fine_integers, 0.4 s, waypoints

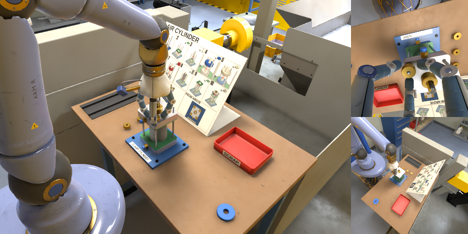R 395 31 163, 0 0 -100, 75 66 0, 34, tips 0 -25 146, 22 12 146, -22 12 146. Base. Camera 1 -407 646, 57 52 -64, 69 -72 3
39486,3149,16297,-12955,-28593,-14,3372,0,-2497,14624,2171,1174,14631,-2177,1215,14581,0,0,0

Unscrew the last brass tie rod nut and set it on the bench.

39451,3120,16377,-20298,-23961,-11,3609,0,-2581,14634,2242,1255,14652,-2222,1261,14596,6,-7,-3
